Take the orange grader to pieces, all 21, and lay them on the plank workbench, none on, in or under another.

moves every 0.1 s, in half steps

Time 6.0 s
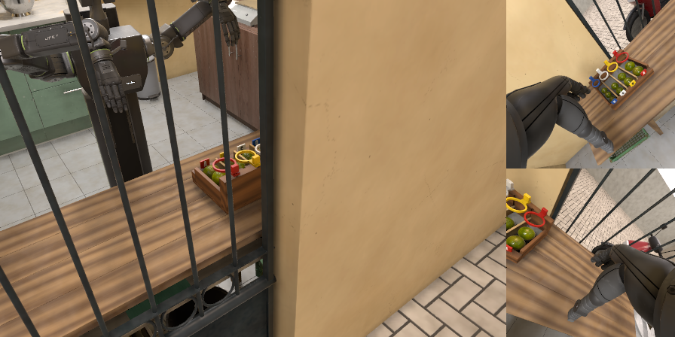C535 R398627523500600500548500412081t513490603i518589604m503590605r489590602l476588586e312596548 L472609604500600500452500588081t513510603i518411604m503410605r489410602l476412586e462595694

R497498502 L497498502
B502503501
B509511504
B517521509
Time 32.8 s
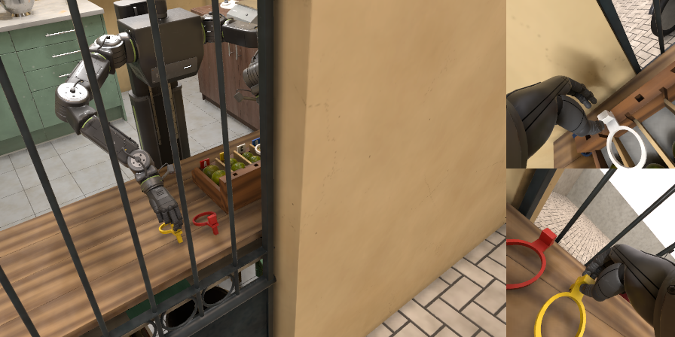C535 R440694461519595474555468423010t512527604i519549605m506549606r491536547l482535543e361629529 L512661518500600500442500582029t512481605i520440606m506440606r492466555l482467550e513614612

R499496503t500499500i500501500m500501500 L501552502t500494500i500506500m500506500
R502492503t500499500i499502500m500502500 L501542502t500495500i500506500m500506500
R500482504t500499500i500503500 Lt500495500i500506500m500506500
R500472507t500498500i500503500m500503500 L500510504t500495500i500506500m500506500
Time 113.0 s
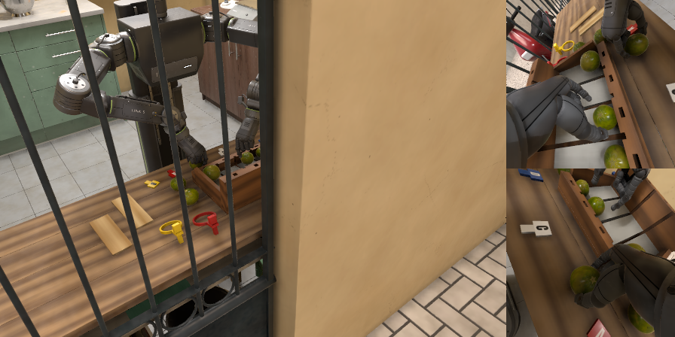C535 R444700549489598518589518459030t513510604i513568605m505538552r492536547l482535543e363622528 L489687547508599512556486581037t512495605i513427606m505463562r492467555l482468549e524618627

hold
R499498503 L501498502
hold
hold
hold
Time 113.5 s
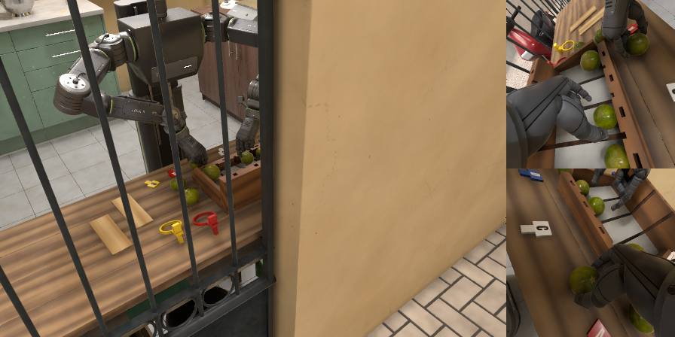C535 R444700549489598518590518459030t513510604i513568605m505538552r492536547l482535543e363622528 L489687547508599512556486581037t512495605i513427606m505463562r492467555l482468549e524618627

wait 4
Rt501509499i501491499 L499510503
Rt500503500i500497500 L499522503
Rt500499500i500501500 L498536504
Rt500499500i500501500 L500542504
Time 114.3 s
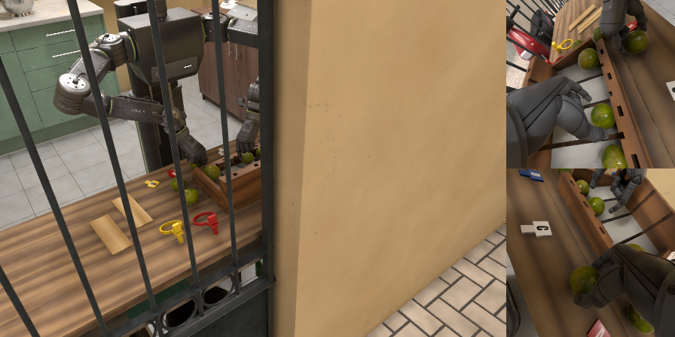C535 R444700549489598518590518459032t513509605i512569605m505538552r492536547l482535543e363622528 L489690547508599512556486581037t512495605i513427606m505463562r492467555l482468549e524620627

Rt500498500i500502500 L502540506
Rt500498500i500502500 L502532506
Rt500494500i500506500m500499502r500500501l500500501 L500518504
Rt500492500i500508500m500499506
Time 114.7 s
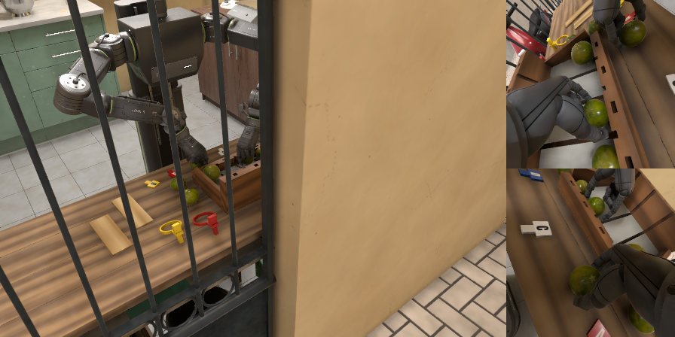C535 R444700549489598518590518459037t513506605i512573605m505538553r492536547l482535543e363622528 L489696548508599512556486581037t512495605i513427606m505463562r492467555l482468549e523623626

Rm500499507r500498505l501498504
Rm500499506r500499503l500499503
Rt500499500m500500504r500498504l501499505
Rm500500503r500499503
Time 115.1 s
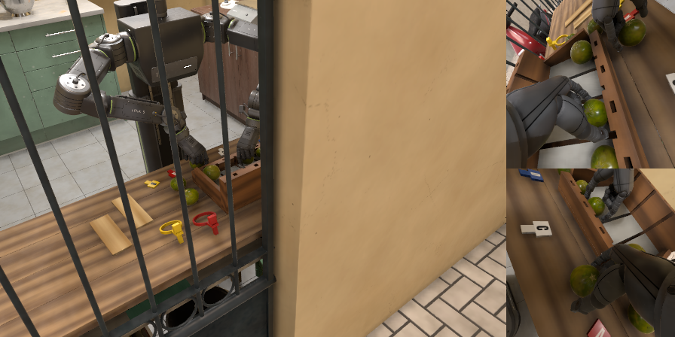C535 R444700549489598518590518459046t513499604i512579605m505536560r492534551l482534547e363622528 L489696548508599512556486581037t512495605i513427606m505463562r492467555l482468549e523623626

R498496501l501499502 Lt500496500i500504500
R498490501r500500502l500500501 Lt500491500i500510500
R500478500l500500501 Lt500490500i500511500
R500466500 Lt500491500i500510500
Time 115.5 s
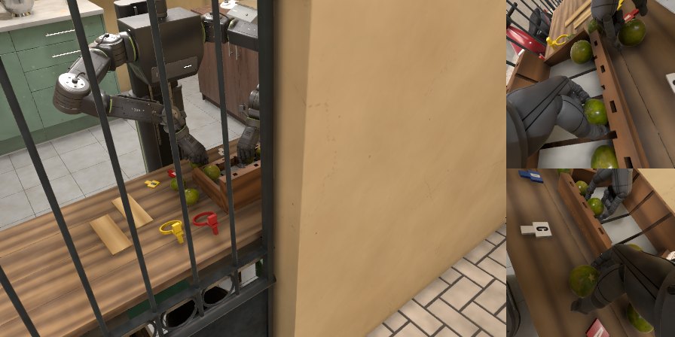C535 R444699549489598518589518459046t513499605i512579605m505536562r492533555l482533550e363621528 L489696548508599512556486581028t512489605i512434606m505463562r492467555l482468549e523623626

R504450495499500503500r500500501 Lt500500499i500503499
R510436489499500506500 Lt501495499i501507499m500500499r500499499l500499499
R518430476497498507500 L498496501t501490499i502511498m500500497r500500497l501500498
R529432464497498507500 L498488501t501488499l501499498
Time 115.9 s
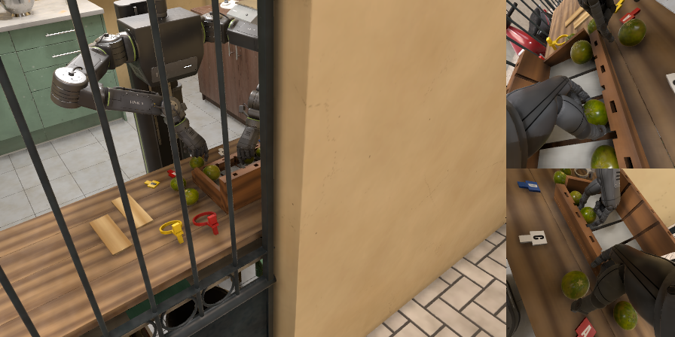C535 R445692548487598517589519459046t513500605i512579605m505536562r492533555l482533550e363616527 L489696548508599512556486581028t512489604i512435605m505463562r492466554l482467549e523623626

R540442451497498507500e538456499 L498474501498498501500t501486498i501513498m500500497r500500498l501499498
R548454441498498508500 L496458500m500500497r500500498l500500498
R552464433498498508500 L494446513501490502500i501513498r500500498l500500498
R553470430497498507500 L492440536502478503500m500500497r500500498l500500498e519452530
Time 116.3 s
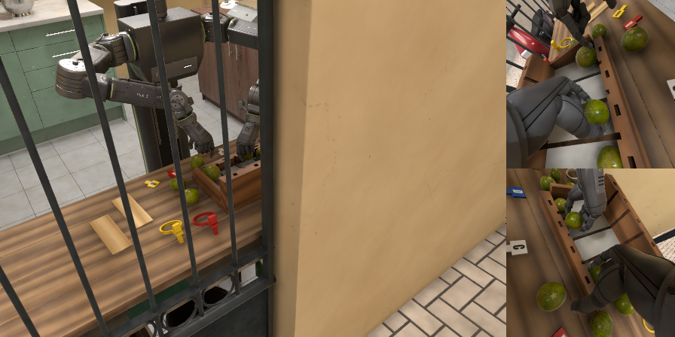C535 R452682538482597516589523460046t513500605i512579605m505536562r492533555l482533550e369609527 L489691548507599511555487582026t513488604i513435605m505463557r492466551l482467546e524620627

R553476430495498508500 L493446564503466505500e526446552
R550480434495500508500 L493462585504458507500m500500498r499500498l500499498
R542492444495500508500 L495480599505456508500m500500498
R534506457494500506500 L495492603505456508500
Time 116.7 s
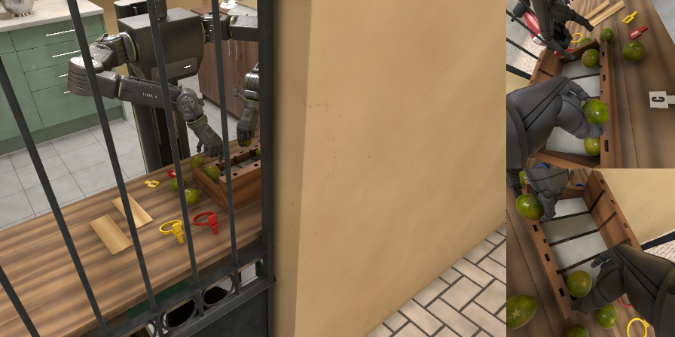C535 R461679527477596514588527460046t513500605i512579605m505536562r492533555l482533550e378608528 L488684560502599514537486592026t513487604i513435605m505463554r492466549l482466544e529612637

R519524474496498505500 L494510601507456507500m500499498r500499499l500499499
R505532490496498505500 L495528596507456507500
R496532498e517510501 L494548580507454507500
R494526502498500504500 L496564560504454507500
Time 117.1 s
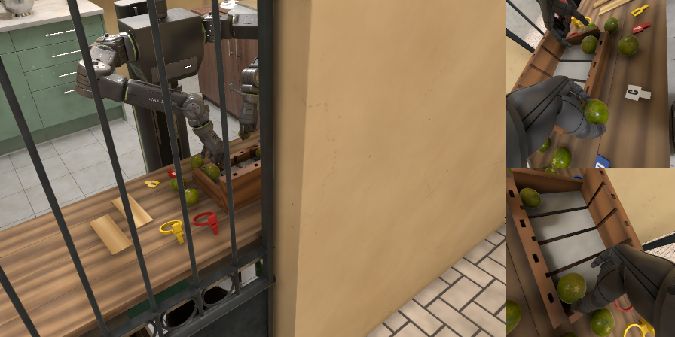C535 R463683523474596513587529461046t513500605i512579605m505536562r492533555l482533550e382611528 L487687575494598516513485598026t513487604i513435605m505462553r492466548l482465543e533614649

R495518503 L496568538504458507500r500499499
L499564520503466505500
L498552508504476502500
L498538504503486501500
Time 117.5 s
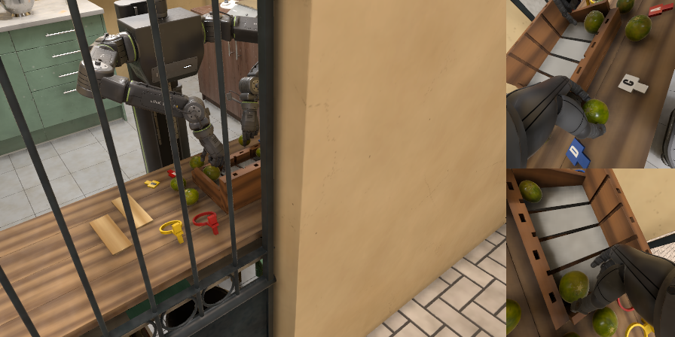C535 R463686523473596512587529460046t513500605i512579605m505536562r492533555l482533550e383611528 L487698580487598517493482598026t513488604i513435605m505462553r492465547l482465543e533622652

L497524502
hold
R498498501
hold
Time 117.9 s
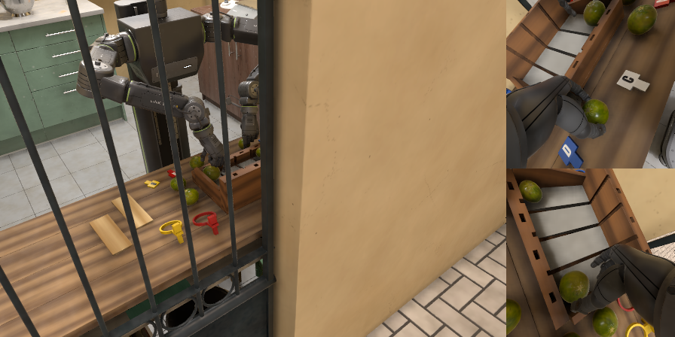C535 R462685523473596512587529460046t513500605i512579605m505536562r492533555l482533550e383611528 L487701580486598517491482598026t513488604i513435605m505462553r492465547l482465543e533624651

hold
R494508502 Lt500494499i500507499
R491520501 Lt501500500i500501500
R488534503 Lt500501500i500499500
R486540504 Lt500501500i500498500
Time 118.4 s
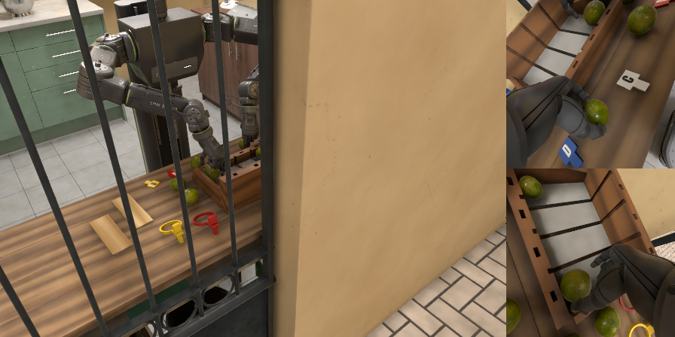C535 R462688523473596512587529460046t513500605i512579605m505536562r492533555l482533550e382612528 L487701580486598517491482598029t513489604i513434605m505462553r492465547l482465543e533624651

R487538506 Lt500501500i501498500
R490530506 Lt500502500i500498500
R493518504 L499500503t500508500i500492500m500501504r500501503l500501503
Li500492500m500500505
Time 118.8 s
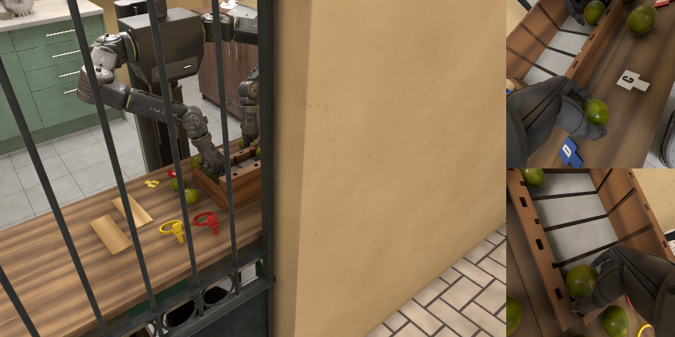C535 R460694524473596512587529460046t513500605i512579605m505536562r492533555l482533550e382615528 L487701580486598517491482598034t513492604i513430606m505463553r492465548l482465543e533624651

Lt500505500i500494500m500500505r500501506l500502505
Lm500500505l500500503
Lm500500504l500500502
Lm500501504r500500502l500500501
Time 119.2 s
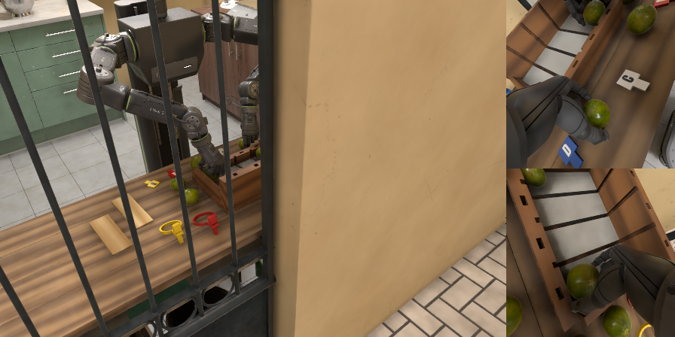C535 R460694524473596512587529460046t513500605i512579605m505536562r492533555l482533550e382615528 L487701580486598517491482598041t513498604i513424606m505463560r492466553l482466548e533624651

Rt500505500i500495500 L498494501t500495500i500504500r500500502l501501502
Rt500511500i500489500 L498486501
Rt500511500i500488500 L500474500i500504500e502480499
Rt500510500i500490500 L500460500t500496500i500504500
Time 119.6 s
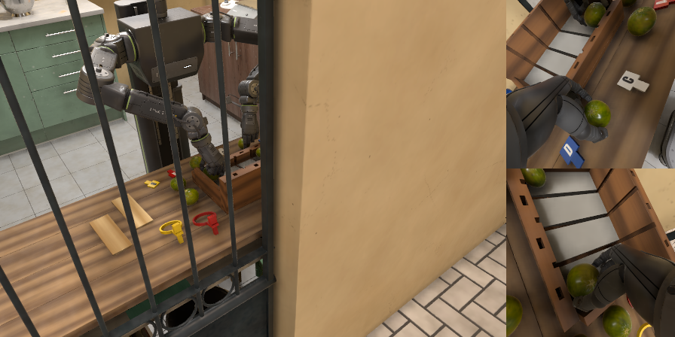C535 R460694524473596512587529460036t513506605i512572605m505536562r492533555l482533550e382615528 L487700580486598517491482598035t513493604i513428606m505464562r492466555l482467550e533623651

Rt500501500i500497500 L502444496t500499500i500502500
Rt500506500i501493500m500500498r500501498l500500498 L503432491500504500500t500493500i500507500m500500498r500500499l500500499
R498496501t501511500i502489500m500500497r500500497 L507428481503510498500t500501500i499500500m500499500r499500500l500500501
R500490500 L510434472504518495500t500495500i500505500r500500499l500499500
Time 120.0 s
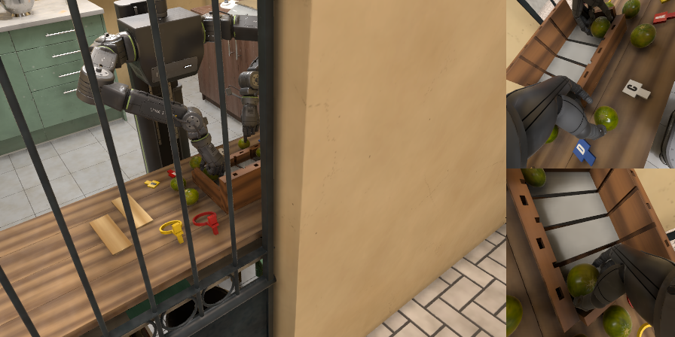C535 R460694524473596512587529460035t512507605i512572605m505536560r492534554l482533549e382615528 L488690578487598517492482598028t513489605i513433606m505464561r492466555l482467550e533617652

R503474498t501512499i501487499m500500497r500500498l501500498 L516446461507526493500t500501500i500498500m500500501r500500501l500500501
R508456497m500500497r500500498 L519460452509530492500
R506432494501500497500r500500498l501500498 L524472444509532492500e485468448
R494406490m500500497r500500498l500500498e477454501 L526484440509532492500
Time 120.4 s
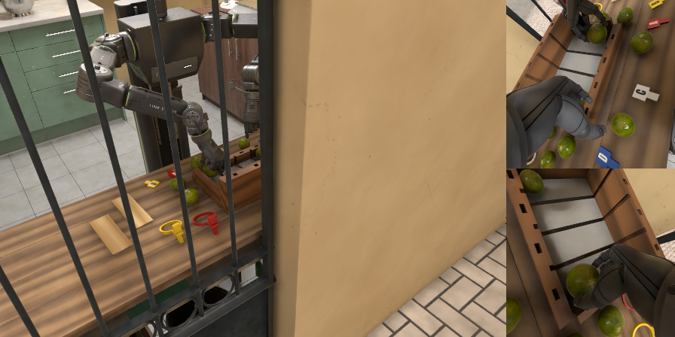C535 R461688523473596512587529460034t513507605i513570605m505536557r492534551l483533547e381613528 L491683571494597523507477597029t513489605i513432606m505463562r492466556l482467550e532611646

R466402477501500494500 L526494440506532491500
R432418461m500500498r500500498l500500498 L526502440506532491500
R405452445502500496500 L524506442506532491500
R388486434502502496500m500501498r499501498l500501498 L524510442507532493500
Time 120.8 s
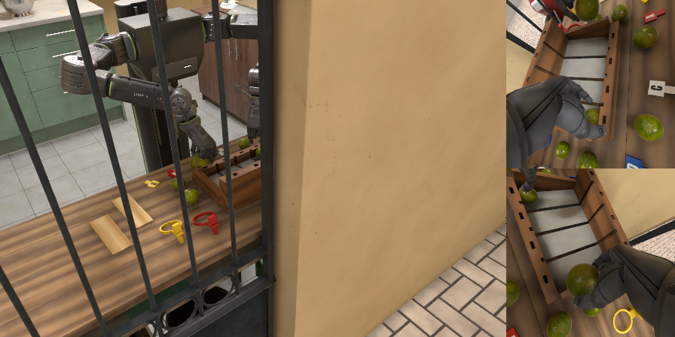C535 R455676519476596512588527460034t513507605i513570605m505536555r492533549l482533545e370607528 L496682563502596528521473594030t513490604i513432606m505464562r492466556l482467550e528610636

R381510429502502496500e397516509 L522516450507532493500
R378524429502502496500e404518514 L519524466506530491500
R386538433502500496500 L514528484505524492500
R396554441502500496500t501512499r500501499l500501499 L508524497
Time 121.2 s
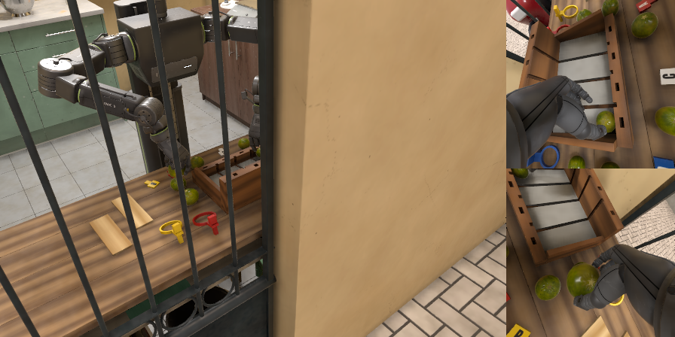C535 R434678506479597514588525460034t513507605i513570605m505537553r491534548l482534543e353610530 L500686555512594531537467587030t513490604i513432606m505464562r492466556l482467550e525614629

R415570453501502497500 L505518504
R440578465500502496500
R463578479 L502504503
R480572491500500496500
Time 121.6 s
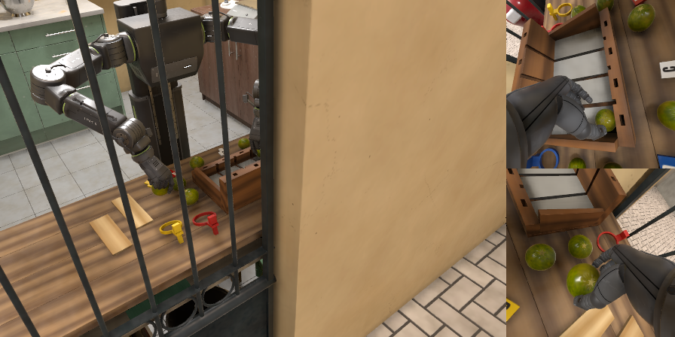C535 R422690499481597515589523460034t513507604i513570605m505537553r492535547l482535543e346616531 L500688555514594531539466586030t513490604i513432606m505464562r492466556l482467550e525615628

R491558497
R496542500
R498526501
R499514503
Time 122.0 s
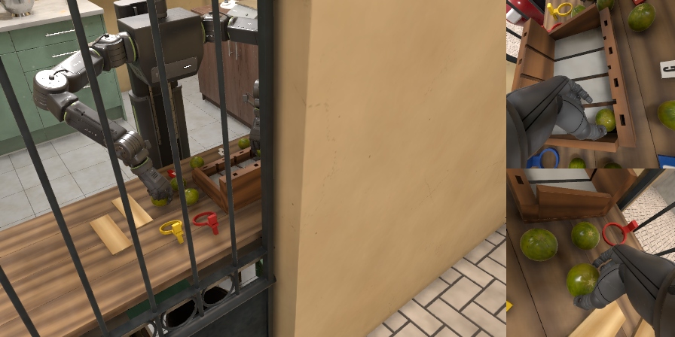C535 R421699499483597515589522460034t513507604i513570605m505537553r492535547l482535543e347620531 L500688555514594531539466586030t513490604i513432606m505464562r492466556l482467550e525615628

hold
hold
hold
Rt500506500i500495500 L500510504
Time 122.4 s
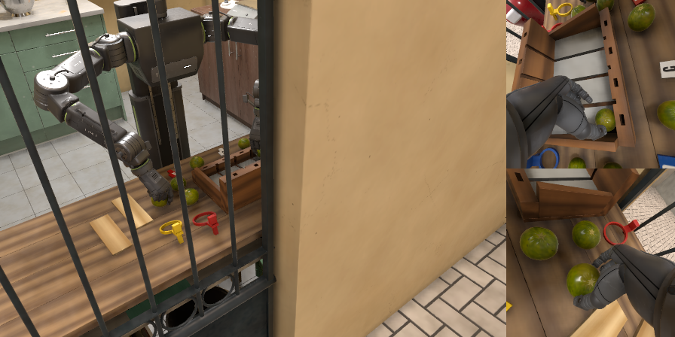C535 R421699499483597515589522460034t513507604i513570605m505537553r492535547l482535543e347620531 L500688555514594531539466586030t513490604i513432606m505464562r492466556l482467550e525615628

Rt500501500i500501500 L503520508
Rt500499500 L504534514
Rt500499500i500502500 L506540517502500499500
Rt500498500i500502500 L505538516
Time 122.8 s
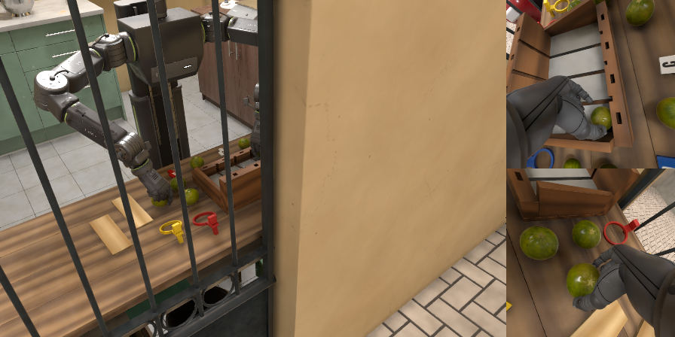C535 R421700499483597515589522460037t513505604i513571605m505537553r492535547l482535543e347620531 L501692556514594531539466586030t513490604i513432606m505464562r492466556l482467550e525618629

Rt500498500i500503500 L505528511e499512498
Rt500492500i500508500m500499503r500499503l500499503e508494497 L501518509e499504498
Rt500493500i500508500m500499506 L500508507
Rm500499507r500499506l500498505
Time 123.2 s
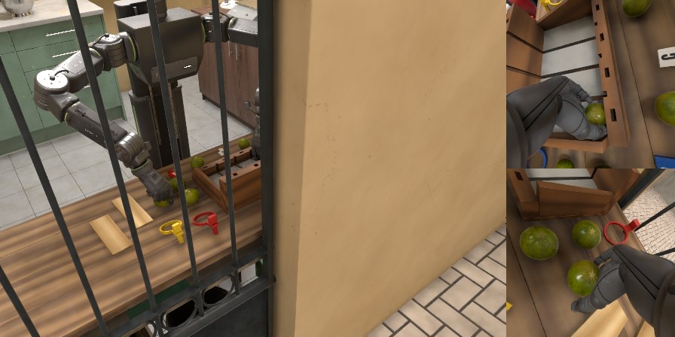C535 R421700499483597515589522460047t513498604i512579605m505536556r492534549l482534545e348620531 L502697557514594532539465585030t513490604i513432606m505464562r492466556l482467550e525619629

Rt500499500m500500505l500500503
Rm500500504l500500502
Rm500500502r500500502l501500501
Rm500500502r500500502l500500501
Rm500501502l500500501 Lt500497500i500503500
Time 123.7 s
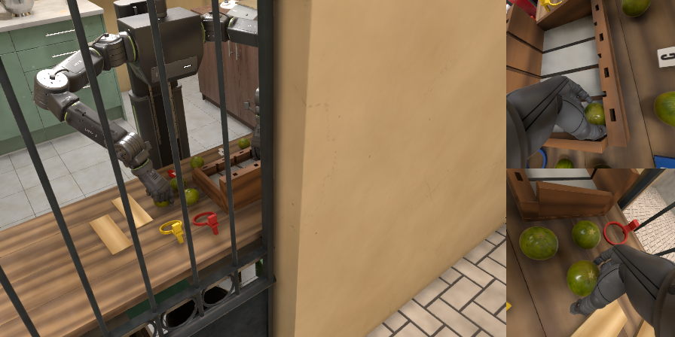C535 R421700498483597515589522460049t513497604i512581605m505536561r492534555l482534548e348619531 L502697558514594532539465585030t512490604i513432606m505464562r492466556l482467550e525619629

R499492503l500500501 Lt500491500i500508500
R499482503m500501502 Lt500488500i500512500
R499466503 Lt500497500i500504500
R499452503499500498500 Lt501496499i501505499m500500499r500500499l500500499
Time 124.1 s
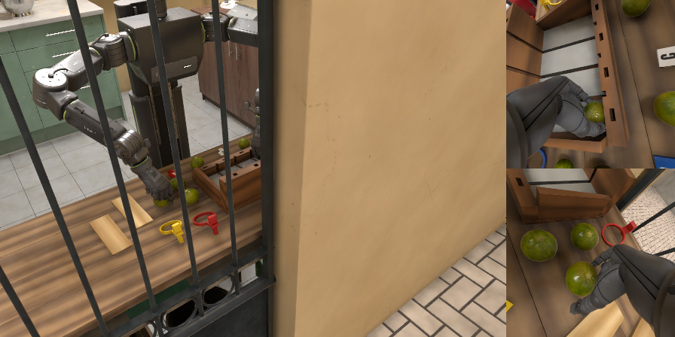C535 R421697499483597515589522460049t513497604i512581605m505537563r492534555l482533549e347619531 L502697558514594532539465585023t512486605i512436606m505464562r492466556l482467550e525619629

R500434504497500495500m500500499 Lt501491498i502509498m500500497r500500497l500500498
R499420506494500494500 L501498502t501488498i502511498l501500498
R497408507492500491500 L500492500i501510498m500500497l501500498
R495404508492500491500 L498482497t500487497i500513497m500500497r500500498l501499498
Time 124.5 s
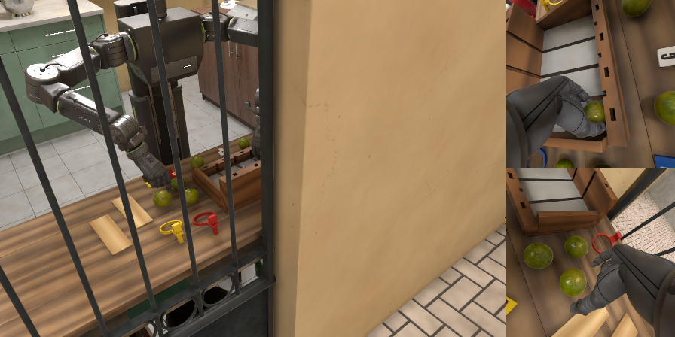C535 R421684499486598511590517459049t513497604i512581605m505537562r492534555l482533549e342615533 L502696557514594532539465585022t513485604i513438605m505463559r492466553l483467548e525619629

R494404509492500491500 L495466492r500500498
R495408510492500491500 L494448490498500501500t500487498m500500497r500500498l500500498
R493416512492500488500e469480518 L499424498498500504500
R493426512492500488500 L510404515496498505500i502512498m500500497r500500498l500500498
